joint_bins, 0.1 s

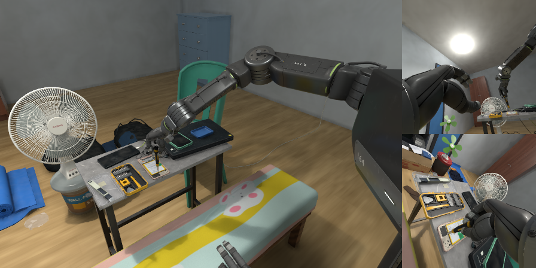R joints 95 39 -122 76 57 -45 74, 665 -290 102, 4 -8 -100, 97 -24 5, 6, tips 13 30 104, 20 48 104, 5 49 104, -9 36 47, -18 35 42. L joints -7 43 -40 109 31 38 21, 399 81 110, 54 -82 -19, -42 -7 -90, 40, tips 13 -13 104, 20 -66 105, 5 -66 105, -9 -34 56, -18 -33 50. Torso joints 551. Camera 416 414 602, 11 -86 -50, -99 -12 0

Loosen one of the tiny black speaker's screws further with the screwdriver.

127 131 129 123 159 144 76 0 128 128 128 128 128 128 128 128 128 128 128 128 128 128 128 128 128 128 128 128 128 128 127 128 128 128 128 128 128 128 128 128 128 128 128 128 128 128 128
